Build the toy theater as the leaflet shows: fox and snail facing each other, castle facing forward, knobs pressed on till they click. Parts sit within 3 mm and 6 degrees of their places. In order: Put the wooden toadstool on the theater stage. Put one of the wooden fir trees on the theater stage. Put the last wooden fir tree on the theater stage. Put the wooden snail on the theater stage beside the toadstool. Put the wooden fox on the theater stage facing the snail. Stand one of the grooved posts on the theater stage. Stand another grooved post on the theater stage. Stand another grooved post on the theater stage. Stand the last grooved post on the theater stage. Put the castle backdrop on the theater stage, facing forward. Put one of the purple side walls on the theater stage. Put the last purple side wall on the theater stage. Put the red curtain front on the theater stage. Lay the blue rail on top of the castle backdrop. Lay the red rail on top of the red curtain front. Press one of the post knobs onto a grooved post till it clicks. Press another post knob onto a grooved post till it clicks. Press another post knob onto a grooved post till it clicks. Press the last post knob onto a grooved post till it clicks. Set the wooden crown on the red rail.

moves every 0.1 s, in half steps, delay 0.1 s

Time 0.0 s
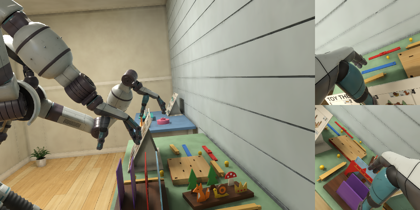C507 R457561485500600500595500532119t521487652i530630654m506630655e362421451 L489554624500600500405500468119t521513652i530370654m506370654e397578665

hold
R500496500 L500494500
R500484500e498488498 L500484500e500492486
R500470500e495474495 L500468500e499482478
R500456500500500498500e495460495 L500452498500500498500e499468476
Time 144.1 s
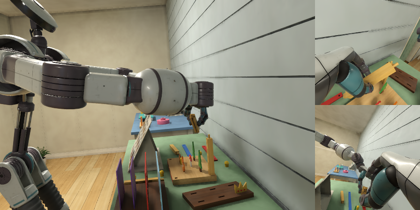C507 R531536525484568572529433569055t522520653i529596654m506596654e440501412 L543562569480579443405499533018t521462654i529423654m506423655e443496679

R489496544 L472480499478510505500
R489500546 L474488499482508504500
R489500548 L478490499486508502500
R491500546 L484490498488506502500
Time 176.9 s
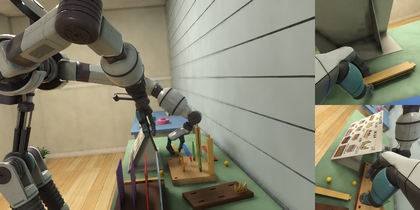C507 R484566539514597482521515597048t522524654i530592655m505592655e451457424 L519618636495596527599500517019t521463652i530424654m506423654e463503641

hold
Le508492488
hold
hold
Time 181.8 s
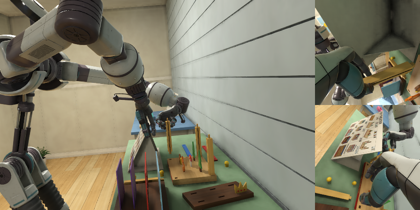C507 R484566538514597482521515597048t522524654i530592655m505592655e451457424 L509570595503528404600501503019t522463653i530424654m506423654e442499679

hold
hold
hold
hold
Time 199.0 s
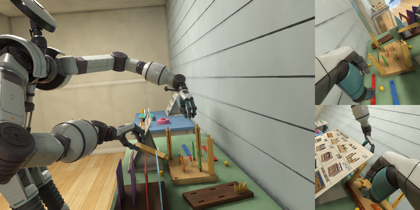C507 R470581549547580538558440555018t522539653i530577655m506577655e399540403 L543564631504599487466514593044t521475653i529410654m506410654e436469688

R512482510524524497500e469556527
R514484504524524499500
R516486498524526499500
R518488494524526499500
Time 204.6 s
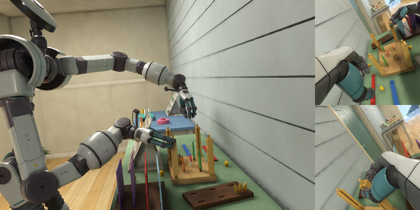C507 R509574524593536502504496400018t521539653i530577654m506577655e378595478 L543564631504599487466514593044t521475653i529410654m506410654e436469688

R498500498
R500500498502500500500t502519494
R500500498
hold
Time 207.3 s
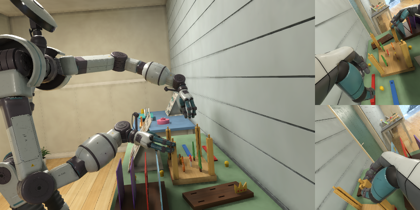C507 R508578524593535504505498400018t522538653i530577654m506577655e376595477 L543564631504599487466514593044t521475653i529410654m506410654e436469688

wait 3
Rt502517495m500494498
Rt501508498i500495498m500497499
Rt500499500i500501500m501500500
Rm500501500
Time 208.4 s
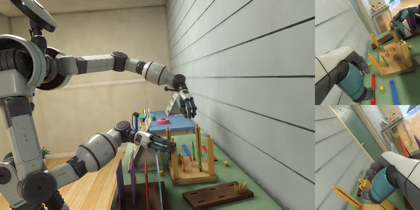C507 R508578524593535504505498400023t522536653i530579655m506579655e376595477 L543564631504599487466514593044t521475653i529410654m506410654e436469688

Rt500491500i500508500m500509499
Ri500508500m500508500
Rm500505500
hold
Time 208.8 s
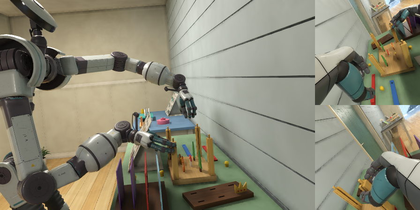C507 R508578524593535504505498400040t522528653i530588655m506588655e376595477 L543564631504599487466514593044t521475653i529410654m506410654e436469688

hold
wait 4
R500492500
R498480500
R492464500
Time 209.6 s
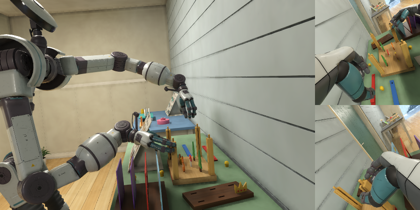C507 R508577524593535504505498400042t522527653i530589655m506589655e376595477 L543564631504599487466514593044t521475653i529410654m506410654e436469688

R488454498
R484440496498496502500e510496494
R480430493496494504500
R482442484490486508500
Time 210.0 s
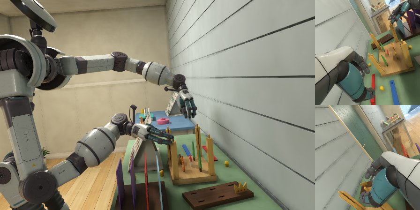C507 R506567523593536505507497400042t522527653i530589655m506589655e377595477 L543564631504599487466514593044t521475653i529410654m506410654e436469688

R489468478486480514500e507488442
R495486472482474516500
R499488470480474517500
R497490472480472516500
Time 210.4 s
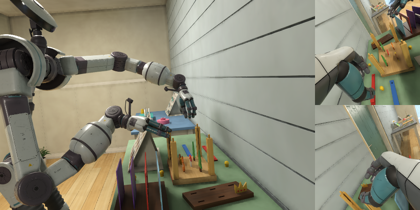C507 R503561519588546514521489403042t522527653i530589655m506589655e379592467 L543564631504599487466514593044t521475653i529410654m506410654e436469688

R497490474480474518500
R497490476480474518500e514468420
R497490476480472517500
R497490474482472516500
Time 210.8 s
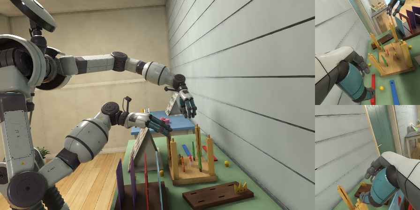C507 R502559515578559522540479411042t522527653i530589655m506589655e380587452 L543564631504599487466514593044t521475653i529410654m506410654e436469688

R497492472482474518500
R497490472482474518500
R497490472480472518500e522446421
R497490474480472518500
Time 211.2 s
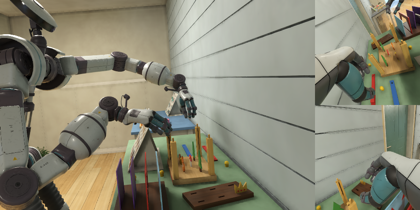C507 R501558509565571527559475423042t522527653i530589655m506589655e383579437 L543564631504599487466514593044t521475653i529410654m506410654e436469688

R497490474480474518500
R497492474482474518500
R495496474482474518500
R495504472480472518500e512434432
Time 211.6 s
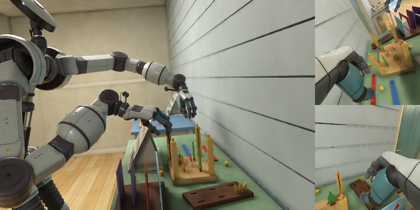C507 R500557504551582527575474439042t522527653i530589655m506589655e387568423 L543564631504599487466514593044t521475653i529410654m506410654e436469688

R495506472480472518500
R495510470482472518500
R493512472482474518500
R493514474482474518500
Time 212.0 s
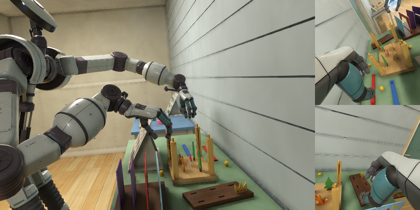C507 R498559499535591524588477458042t522527653i530589655m506589655e389555410 L543564631504599487466514593044t521475653i529410654m506410654e436469688

R493516476482474518500
R495516476482474518500
R493516476480474518500
R493514476482474516500e509448470
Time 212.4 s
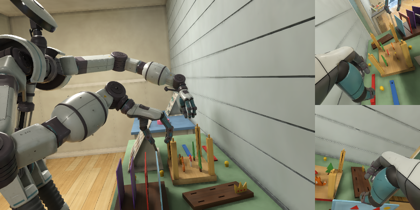C507 R496563494519597516596485477042t522527653i530589655m506589655e390545402 L543564631504599487466514593044t521475653i529410654m506410654e436469688

R493512476482474516500
R493512476484476516500
R493514478486478514500
R498520482488482512500
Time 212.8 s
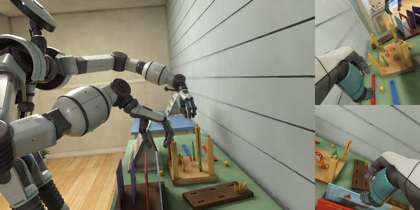C507 R494566488506600506600494496042t522527653i530589655m506589655e393536397 L543564631504599487466514593044t521475653i529410654m506410654e436469688

R500530486490486510500
R500538492494492506500
R500538498
R500530500
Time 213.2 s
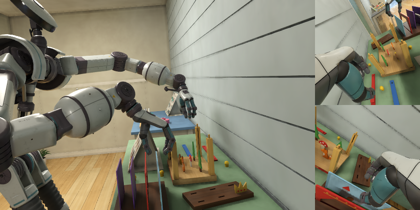C507 R493572486500600501600500504042t522527653i530589655m506589655e393533396 L543564631504599487466514593044t521475653i529410654m506410654e436469688

R500522498
R498512498
hold
L500500500
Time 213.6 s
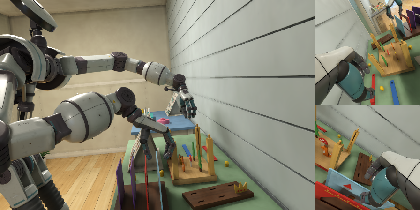C507 R493576485500600501600500504042t522527653i530589655m506589655e391535397 L543564631504599487466514593044t521475653i529410654m506410654e436469688

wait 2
R500502500t500502500i499498500m500497500
R500506500498500500500t500506500i499494500m500494500
R500510500t500509500i500491500m500491500
R500512500t499505500i500495500m500494500
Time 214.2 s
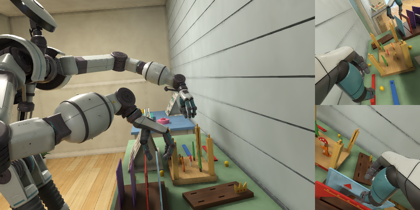C507 R493577485500600500600500504034t522531653i530586655m506585655e391535397 L543564631504599487466514593044t521475653i529410654m506410654e436469688

R500512500t499503500i500495500m500495500
R500514500t500502500i500496500
R500514500t500503500i500497500
R498514500t500502500m500498500
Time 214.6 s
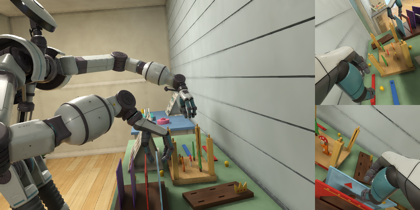C507 R493579485500600500600500504023t521535653i530579655m506579655e391536397 L543564631504599487466514593044t521475653i529410654m506410654e436469688

R498512500t501508498i500495498m500497498
R500512500t500501500i500499500m500500499
R502512500i500501500m500501500
R500512500
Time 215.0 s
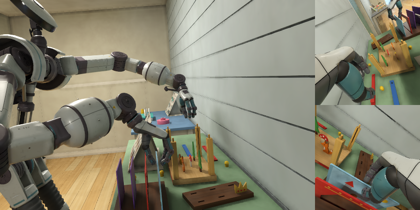C507 R493582485500600500600500504017t522540652i530576654m506577654e390537397 L543564631504599487466514593044t521475653i529410654m506410654e436469688

R500512500
R500512500
R500510500
hold
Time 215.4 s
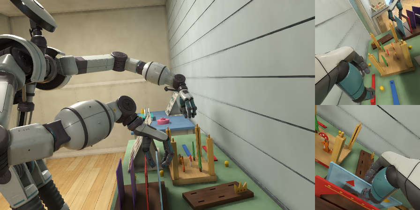C507 R493584485500600500600500504020t522538653i530578654m506578654e390538398 L543564631504599487466514593044t521475653i529410654m506410654e436469688

R500502500
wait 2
Rt500503500i500498500m500497500
Rt500504500i500496500m500495500
Rt500504500
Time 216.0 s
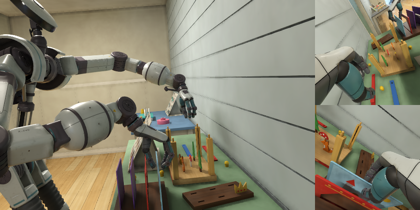C507 R493585485500600500600500504017t522539653i530577654m506577654e389538398 L543564631504599487466514593044t521475653i529410654m506410654e436469688

Rt500504500i500496500m500495500
Rt500504500i500496500m500495500
Ri500496500m500495500
Rt500504500i500496500m500495500
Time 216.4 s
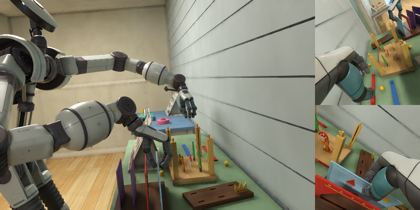C507 R493585485500600500600500504007t522544653i530572654m506570654e389538398 L543564631504599487466514593044t521475653i529410654m506410654e436469688

Rt500504500i500496500m500495500
Rt500499500i500496500m500499500
Ri500495500m500501500
Rt500504499i500499499m500498499
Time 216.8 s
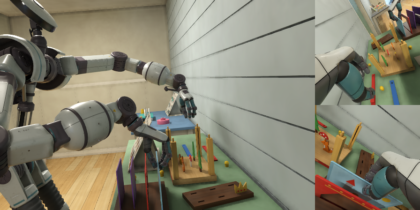C507 R493584485500600500600500504002t522545653i530568655m506568655e389538398 L543564631504599487466514593044t521475653i529410654m506410654e436469688

Rt500511497i500497498m500496498
Rt501516495i500495497m500494497
Rm500495498
Rt501512496i500493498
hold
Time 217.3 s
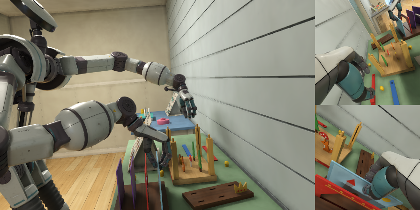C507 R493585485500600500600500504000t522547653i530567654m505567655e389538398 L543564631504599487466514593044t521475653i529410654m506410654e436469688

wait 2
R498492500
R498484500
R500472500
R502466500
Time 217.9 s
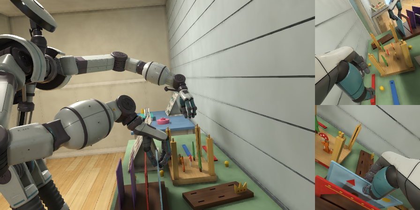C507 R493583485500600500600500504000t522547653i530567654m505567655e390537397 L543564631504599487466514593044t521475653i529410654m506410654e436469688

R502456500
R502450502
R502440500e520478495
R502432500
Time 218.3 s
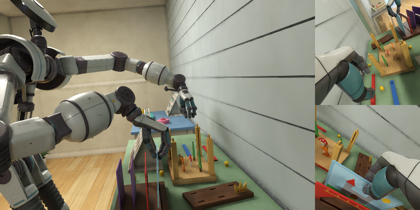C507 R493574486500600500600500504000t522547653i530567654m505567655e392535397 L543564631504599487466514593044t521475653i529410654m506410654e436469688

R500426498
R498426498
R500424498
R500424500
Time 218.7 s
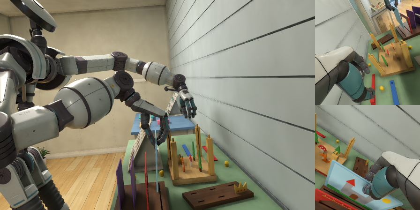C507 R493559485500600500600500504000t522547653i530567654m505567655e395530396 L543564631504599487466514593044t521475653i529410654m506410654e436469688

R500424504
R500424504
R502422502
R502424498
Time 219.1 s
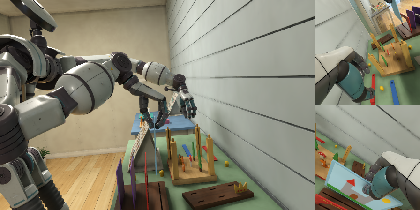C507 R493544486500600500600500504000t522547653i530567654m505567655e401527396 L543564631504599487466514593044t521475653i529410654m506410654e436469688

R504424502e538476507
R508428510
R521450529
R535476547
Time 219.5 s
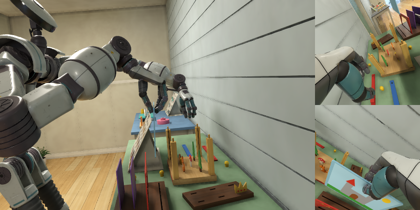C507 R494529487500600500600500504000t522547653i530567654m505567655e408523397 L543564631504599487466514593044t521475653i529410654m506410654e436469688

R546496559
R550500561
R550502563
R546500563i499493497m501495497
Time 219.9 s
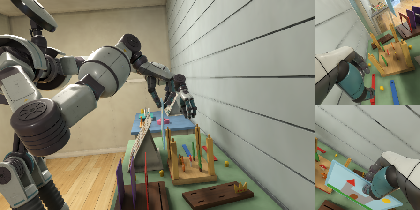C507 R504528498500600500600500504000t522547653i530567654m505567655e422527408 L543564631504599487466514593044t521475653i529410654m506410654e436469688

R544498563
R543496559
R548500559
R549500557
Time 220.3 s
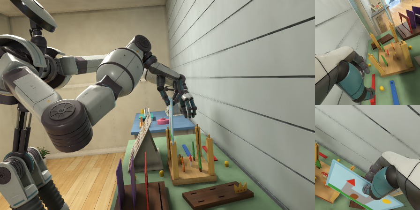C507 R513527510500600500600500504000t522547653i530567654m506566654e435530421 L543564631504599487466514593044t521475653i529410654m506410654e436469688

R548502559
R547500559
R546500561
R548500559
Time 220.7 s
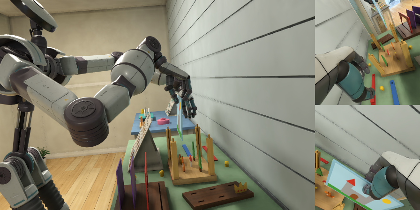C507 R523528522499600500600501504000t522547653i530567654m506566654e445530433 L543564631504599487466514593044t521475653i529410654m506410654e436469688

R548502561e539490555
R548502561
R546500561
R543500557
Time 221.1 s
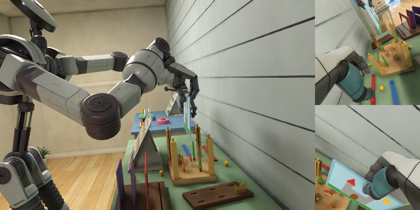C507 R532528534499600500600501504000t522547653i530567654m506566654e453528445 L543564631504599487466514593044t521475653i529410654m506410654e436469688

R541498553
R539496551
R537496547
R535498543
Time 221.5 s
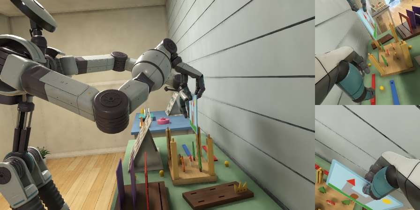C507 R541528545499600500600501504000t522547653i530567654m506566654e459527456 L543564631504599487466514593044t521475653i529410654m506410654e436469688

R529500539
R525500537
R523498531
R521500527
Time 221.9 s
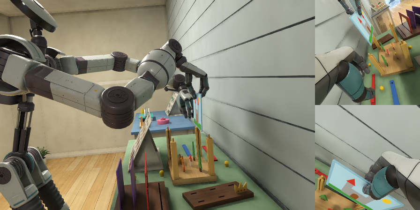C507 R547528553500600500600501504000t522547653i530567654m506566654e463525465 L543564631504599487466514593044t521475653i529410654m506410654e436469688

R517502524
R515502522
R512502516
R510500512e506490508
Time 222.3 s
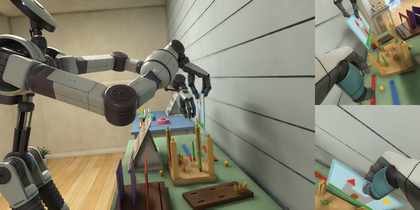C507 R550528558500600500600500504000t522547653i530567654m506566654e465523470 L543564631504599487466514593044t521475653i529410654m506410654e436469688

R506500506
hold
hold
hold
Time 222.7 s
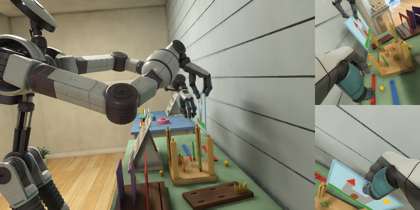C507 R551528559500600500600500504000t522547653i530567654m506566654e466522471 L543564631504599487466514593044t521475653i529410654m506410654e436469688

hold
R498500500500498498500
R498502500502496496500
R498502500502494496500
R498504498502494496500
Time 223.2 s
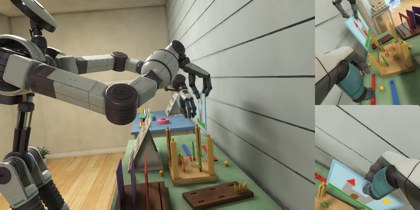C507 R551529559501600500600499506000t522547653i530567654m506566654e465523470 L543564631504599487466514593044t521475653i529410654m506410654e436469688

R498504500502496496500
R500510500502496496500
R500512500
R502516498
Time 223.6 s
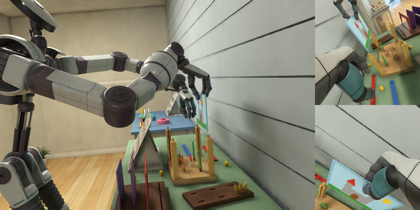C507 R551530559504600502600496509000t522547653i530567654m506566654e464525468 L543564631504599487466514593044t521475653i529410654m506410654e436469688

R502516500
R502516500
R500512500
R498508500
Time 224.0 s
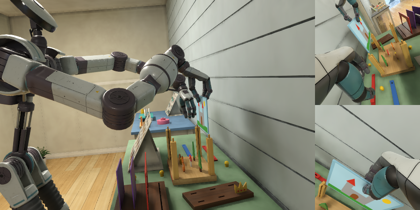C507 R552533559504600502599495510000t522547653i530567654m506566654e463526468 L543564631504599487466514593044t521475653i529410654m506410654e436469688

hold
hold
R500500500
hold
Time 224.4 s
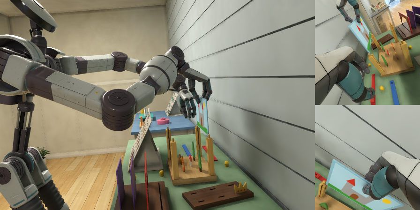C507 R551534559505600502599495509000t522547653i530567654m506566654e463527468 L543564631504599487466514593044t521475653i529410654m506410654e436469688

hold
R500500500
R500502500
R500504502
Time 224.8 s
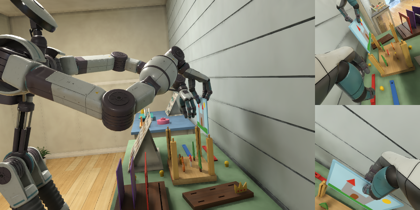C507 R551534559505600502599495509000t522547653i530567654m506566654e463527468 L543564631504599487466514593044t521475653i529410654m506410654e436469688

R500506502
R500506500
R500506498
R498506498
